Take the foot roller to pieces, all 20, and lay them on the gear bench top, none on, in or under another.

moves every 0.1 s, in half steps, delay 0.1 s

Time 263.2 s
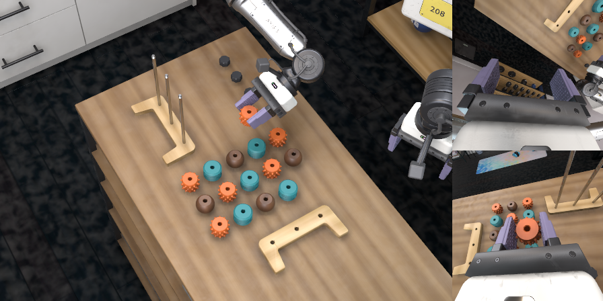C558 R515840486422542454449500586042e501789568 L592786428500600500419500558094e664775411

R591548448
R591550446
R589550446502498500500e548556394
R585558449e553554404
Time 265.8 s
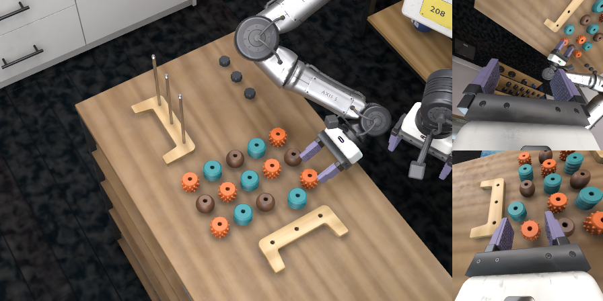C558 R552861468424544452447500585062e519815525 L592786428500600500419500558094e664775411

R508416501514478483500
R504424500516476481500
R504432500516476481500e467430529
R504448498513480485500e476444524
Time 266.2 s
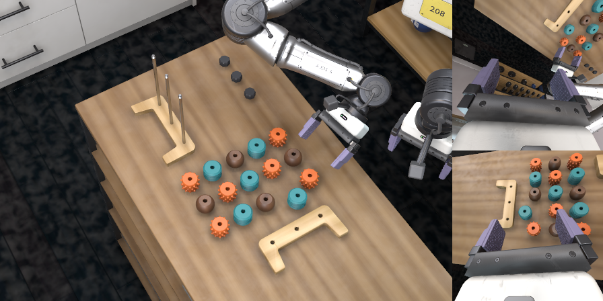C558 R554844468438558447434500576094e512803529 L592786428500600500419500558094e664775411

R502464498509486491500
R502482500505494494500
hold
hold
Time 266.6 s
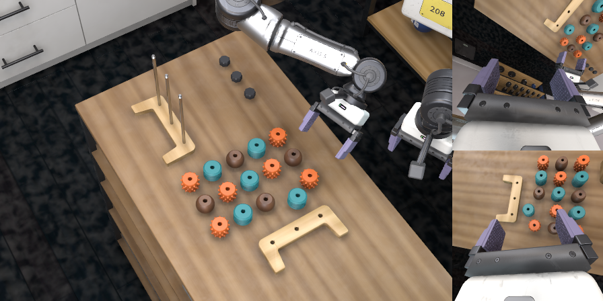C558 R554838468447564445428500570094e509794533 L592786428500600500419500558094e664775411

hold
hold
hold
hold
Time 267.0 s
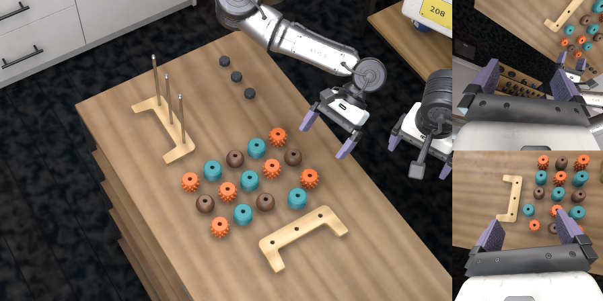C558 R554838468447564445428500570094e509794533 L592786428500600500419500558094e664775411

hold
hold
hold
hold
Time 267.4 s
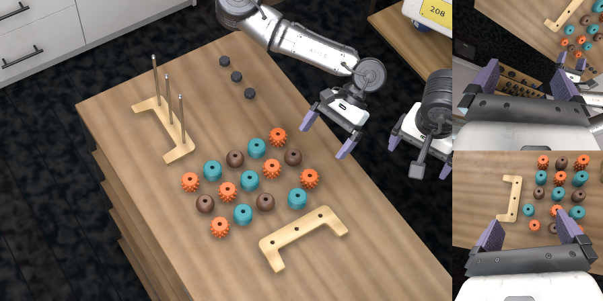C558 R554838468447564445428500570094e509794533 L592786428500600500419500558094e664775411

done
